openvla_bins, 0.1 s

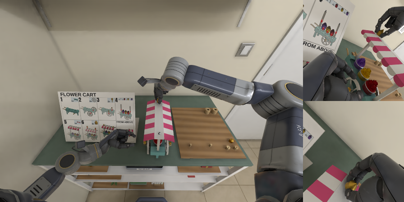R 37 -6 544, 0 75 67, -19 -65 73, 12, tips 15 32 124, 23 59 125, 6 60 125, -10 43 56, -22 42 51. L -89 180 488, 97 21 16, -2 66 -75, 14, tips 15 -26 124, 15 -68 126, 7 -44 74, -10 -40 66, -22 -40 59. Base. Head 0 41. Camera 608, 0 -75 -66

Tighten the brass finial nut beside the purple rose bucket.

128 129 128 128 138 137 1 128 128 128 128 128 128 128 128 128 128 128 128 128 128 128 128 128 128 128 128 128 39 128 128 128 128 128 128 128 128 128 128 128 128 128 128 128 128 128 128 128 128
